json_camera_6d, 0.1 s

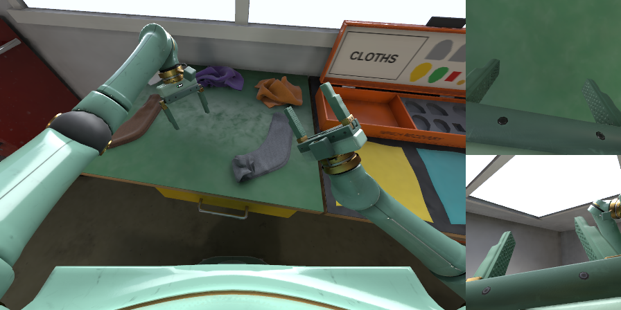R 152 -109 347, -49 -87 -1, -48 26 83, 79. L -137 -125 561, 26 77 58, -77 53 -35, 109. Base. Head 0 57. Camera 1280, 0 -54 -84
{"right": {"position": [0.152, -0.109, 0.347], "rotation": [0.724, -0.414, 0.552, -0.484, 0.265, 0.834], "gripper": 0.079}, "left": {"position": [-0.137, -0.125, 0.561], "rotation": [0.583, 0.356, -0.730, -0.768, 0.534, -0.353], "gripper": 0.109}, "base": [0.000, 0.000, 0.000], "head": [0.001, 0.999]}

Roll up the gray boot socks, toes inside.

{"right": {"position": [0.147, -0.089, 0.349], "rotation": [0.807, -0.578, 0.122, -0.090, 0.083, 0.992], "gripper": 0.079}, "left": {"position": [-0.137, -0.125, 0.561], "rotation": [0.583, 0.356, -0.730, -0.768, 0.534, -0.353], "gripper": 0.109}, "base": [0.000, 0.000, 0.000], "head": [0.004, 0.997]}
